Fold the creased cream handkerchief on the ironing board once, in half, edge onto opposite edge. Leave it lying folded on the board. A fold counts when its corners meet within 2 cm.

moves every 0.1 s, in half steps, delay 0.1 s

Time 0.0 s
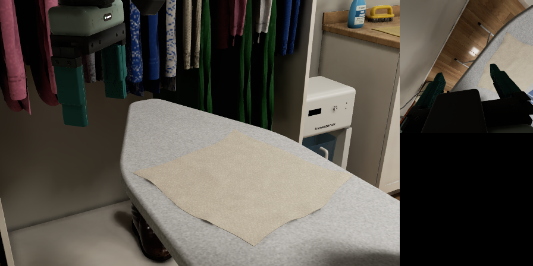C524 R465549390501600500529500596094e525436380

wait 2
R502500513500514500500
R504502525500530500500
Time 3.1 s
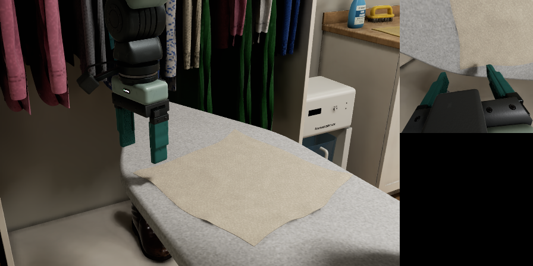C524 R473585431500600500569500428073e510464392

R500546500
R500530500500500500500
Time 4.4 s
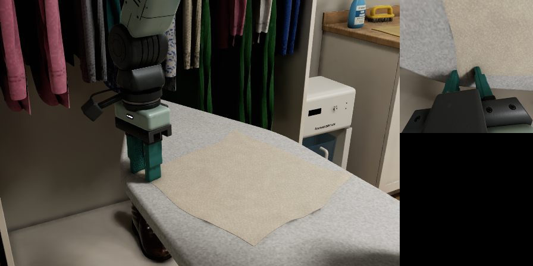C524 R474595429501600499570499428026e508472394

R512504489
R508504491
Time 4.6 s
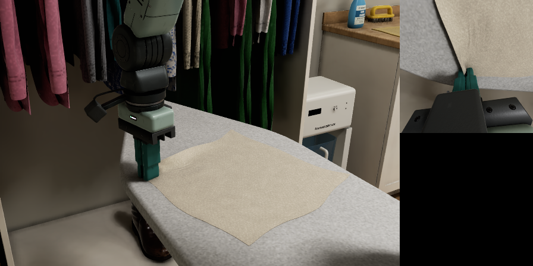C524 R476595428500600500570500428002e508470393

hold
R504504496
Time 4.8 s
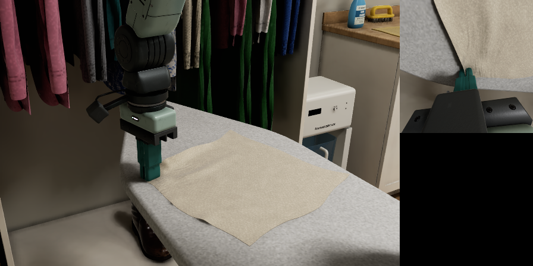C524 R476595427500600500570500428002e508469393

hold
hold
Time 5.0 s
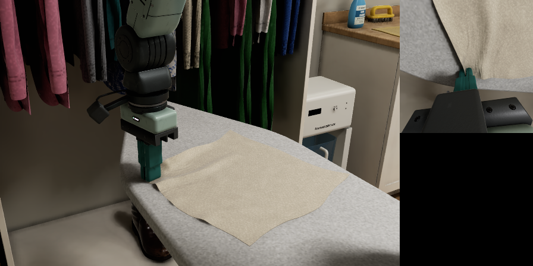C524 R477595427500600500570500428002e508469393

R508488497500490500500
R517470496500478500500
R525460499500462500500
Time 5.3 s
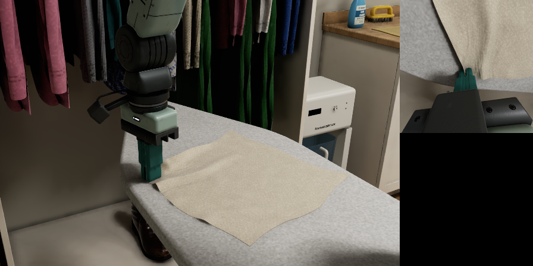C524 R477594427500600500571500430002e509468393

R534464498499448499500
R541476496499438499500
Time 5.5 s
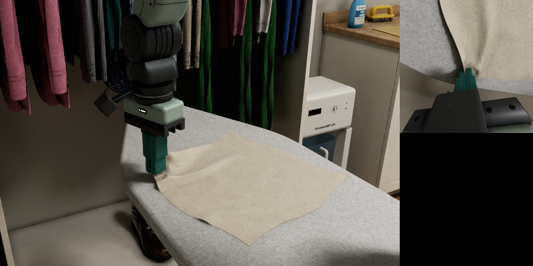C524 R480590427500600500580500439002e511464394

R542490495497436500500
R541500496495436503500
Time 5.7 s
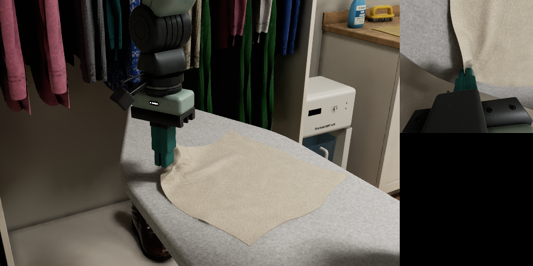C524 R484587426500600500591500459002e515460396

R544504496492434503500
R542506498492434503500
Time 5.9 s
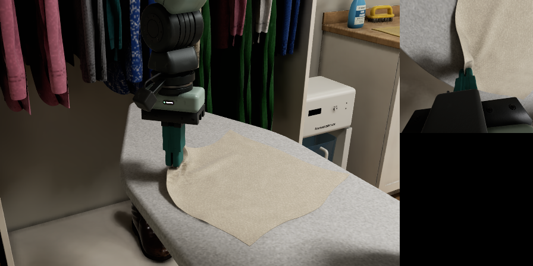C524 R488587426499600498598500481002e519458400

R541506496493436505500
R542506495492436506500
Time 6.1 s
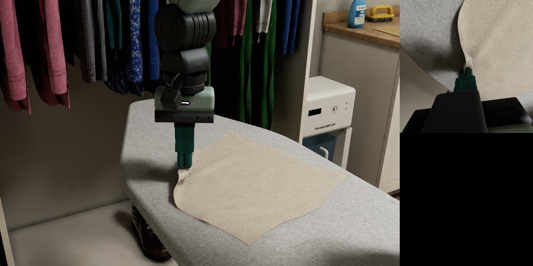C524 R493588425499600495600501504002e524457404

R544506496493436507500
R550508502492434509500
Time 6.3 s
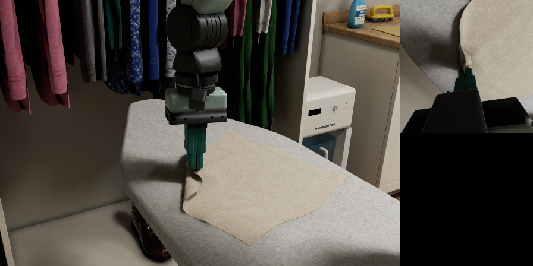C524 R497588425498600492596504527002e529457409

R553506507491436510500
R555504517491438510500e585514558
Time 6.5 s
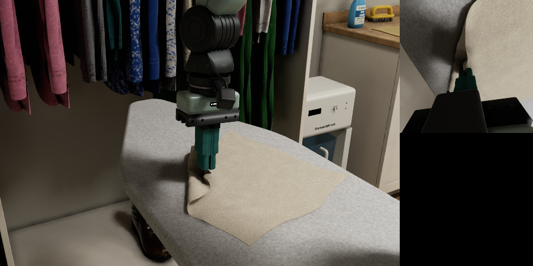C524 R502589425498599489587508549002e535458414

R557502527489436512500e591520557
R551502530491436513500e588524549
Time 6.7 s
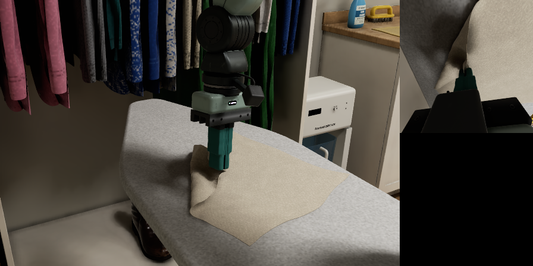C524 R508589427497599484573513567002e544459420

R544502532491436516500
R537502533494438516500
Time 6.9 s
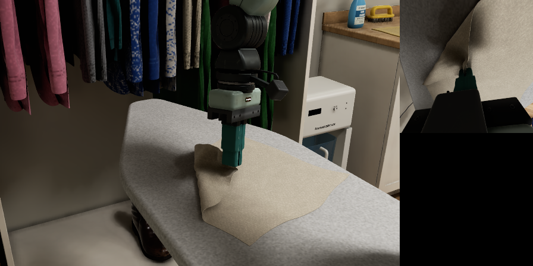C524 R514590430496598480555519582002e553461425

R538502539494436516500
R535502539491436510500
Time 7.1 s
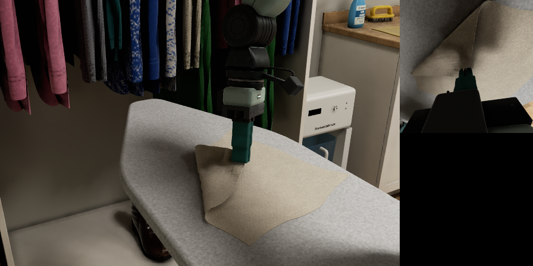C524 R518590433495597476534524591002e561465429

R532502545490436505500
R528500547492434500500
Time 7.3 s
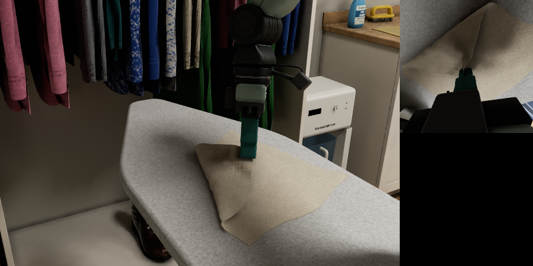C524 R521590437497596472512528595002e568469432

R525500550491434498500
R524502560490436496500
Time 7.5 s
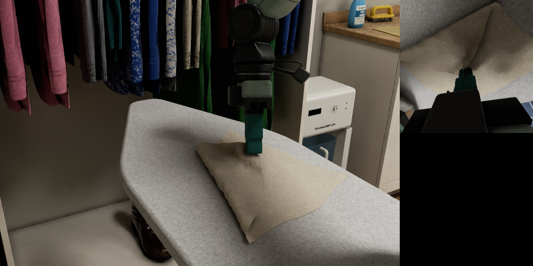C524 R524590442504595469489531594002e569473434

R521502567490436496500
R514502574494434497500
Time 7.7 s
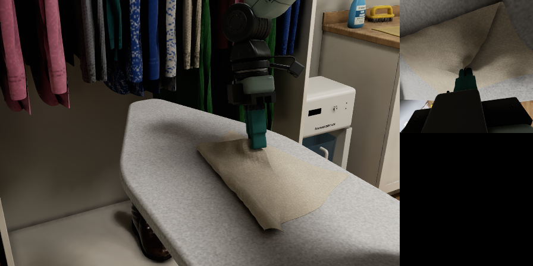C524 R527590448512594467468535588002e568478435

R501504574500436500500
R486508573501444501500
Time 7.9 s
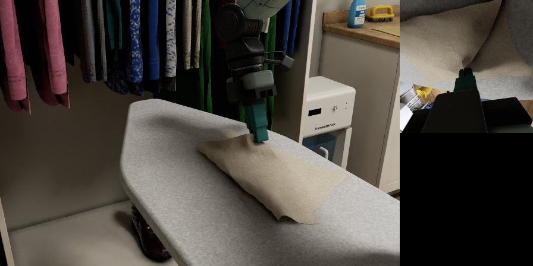C524 R529590456521593468449538577002e565483436

R471508565501456499500
R466508550501466499500
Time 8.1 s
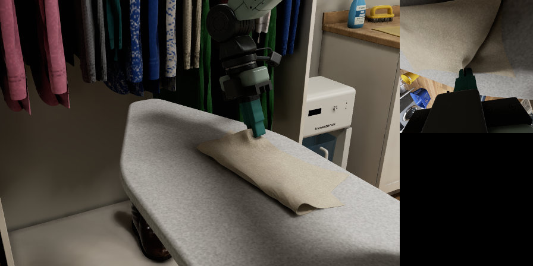C524 R528591464526593473434538565002e561488435

R469506531501476501500
R484504515501488501500
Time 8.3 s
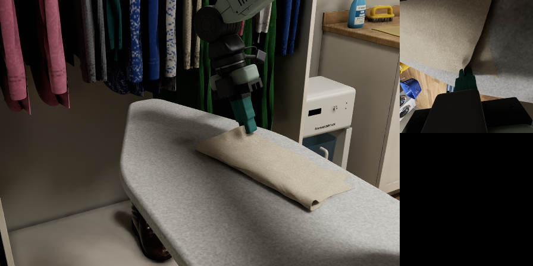C524 R524591469530592477426538556002e556494434

R493500505
hold
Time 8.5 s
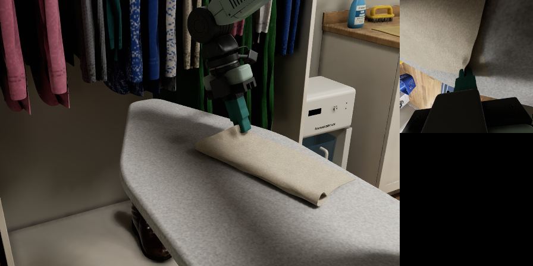C524 R522592471531593479423538552002e553496434

hold
hold
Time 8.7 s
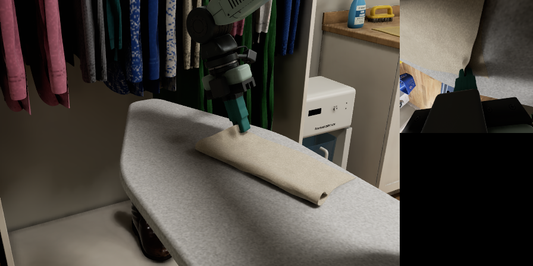C524 R522592471531593479423538552002e553496434

R497502503511504515540
R496504504523508531540e570440515
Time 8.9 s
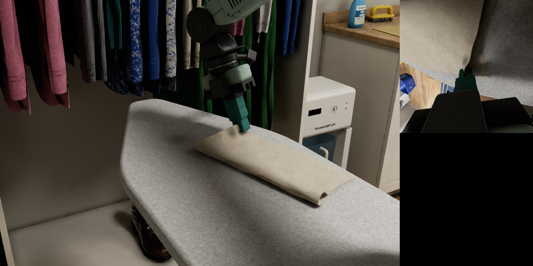C524 R522592471531593479423538552002e553496434

R497504506529514539540e586432512
R496504504527516535540e570444506
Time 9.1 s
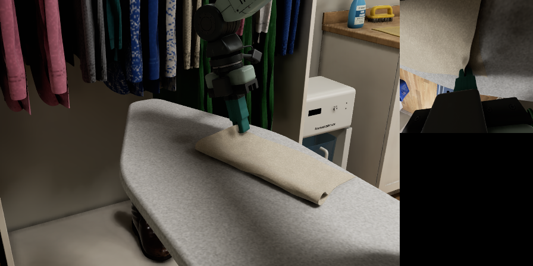C524 R521592472521597486422525557005e560489435

R493502505520516526531e540464501
R493504507511516515500
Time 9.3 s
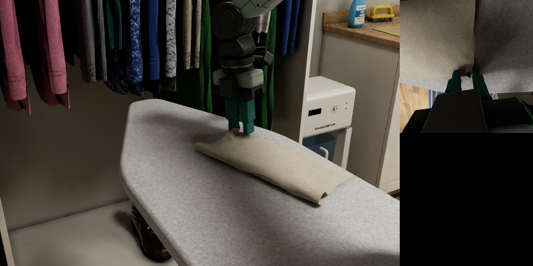C524 R521593472507600495423509563033e567483436

R489506512505516507500
R484506518501514501500
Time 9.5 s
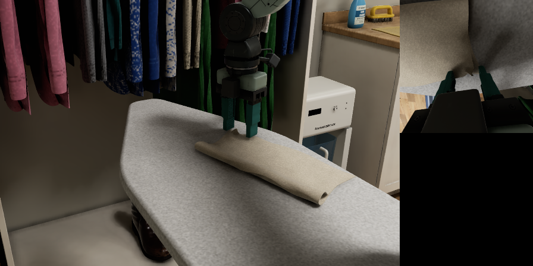C524 R520593473501600499426501567050e569481436

R478506521
R477506522500502500500
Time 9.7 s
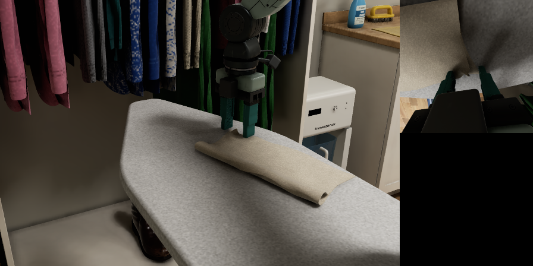C524 R519594475500600500430500571050e568483436

R477502522
R480502522
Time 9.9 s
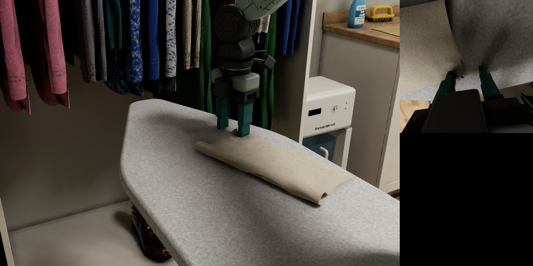C524 R516594477500600500431500572050e566485436

R488502513
R496502504
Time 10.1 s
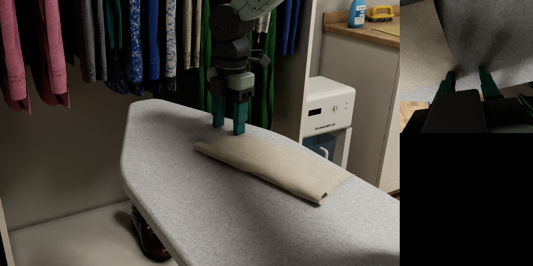C524 R514594479500600500430500572050e564488436

R500496500
R500488500
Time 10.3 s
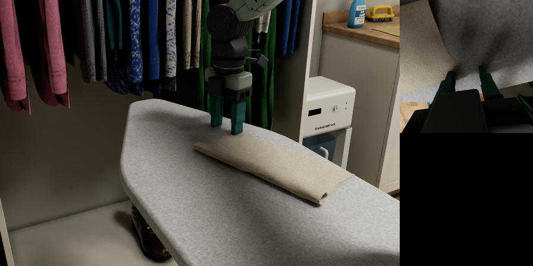C524 R514595480500600500430500572050e563489436

R501468499
R504450496
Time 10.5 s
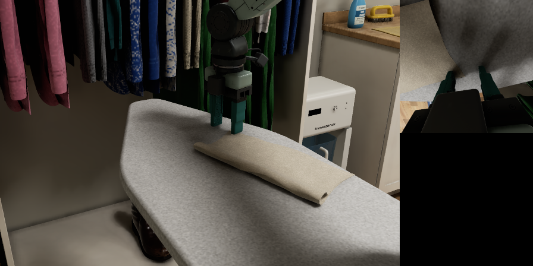C524 R513594480500600500430500572050e564488436

R511430494
R519422485
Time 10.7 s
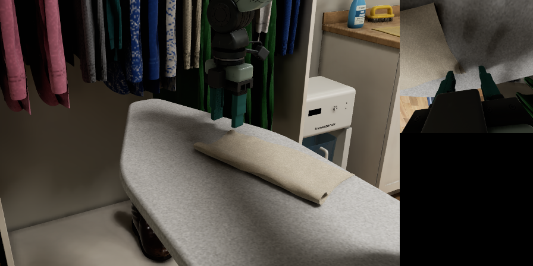C524 R514589480500600500430500572050e565483435

R530412476e544418483
R541412467e551416479
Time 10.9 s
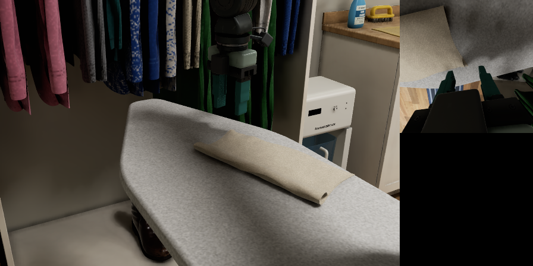C524 R516580478500600500430500572050e567476434

R550414462e555414472
R556418456
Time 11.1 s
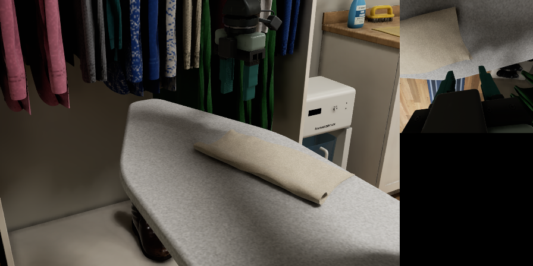C524 R520571475500600500430500572050e573467432

R557432454
R554444455
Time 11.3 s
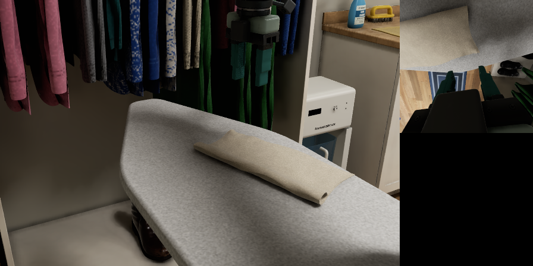C524 R525563471500600501430500572050e579458428

R545456462
R535468473
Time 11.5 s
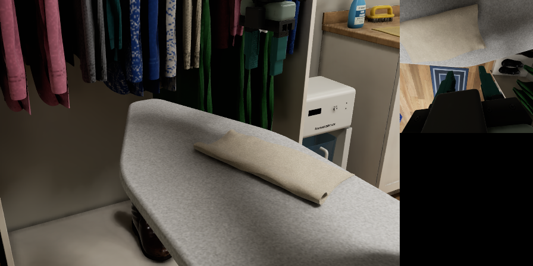C524 R531556466500600500430500572050e584450424

R520482483
R508494494
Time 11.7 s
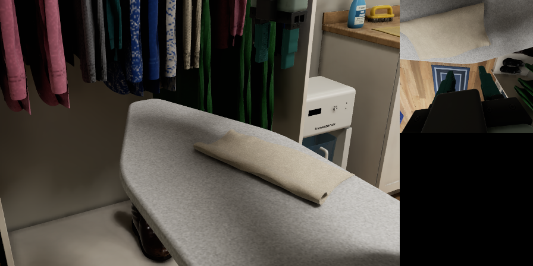C524 R535553463500600500430500572050e587446421

hold
hold
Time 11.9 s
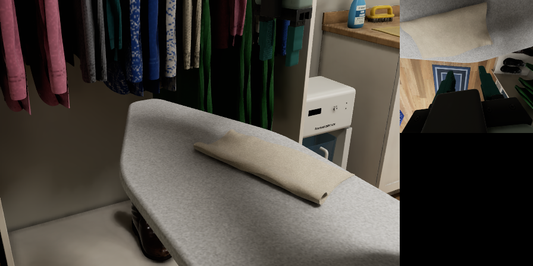C524 R536552462500600500430500572050e587445420

hold
hold
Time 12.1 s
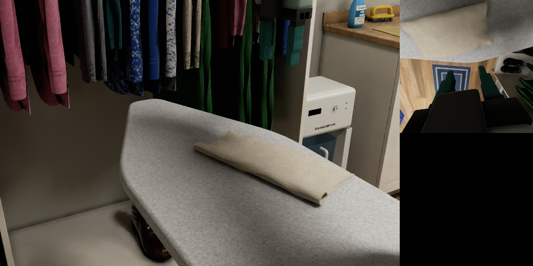C524 R536552462500600500430500572050e587445420

hold
hold
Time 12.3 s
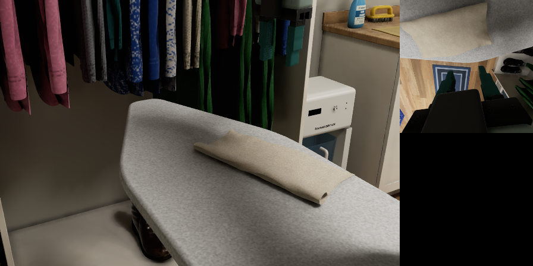C524 R536552462500600500430500572050e587445420

hold
hold
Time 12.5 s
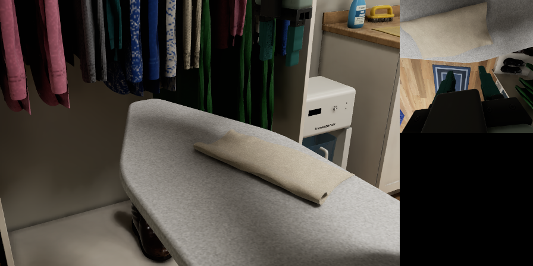C524 R536552462500600500430500572050e587445420

done
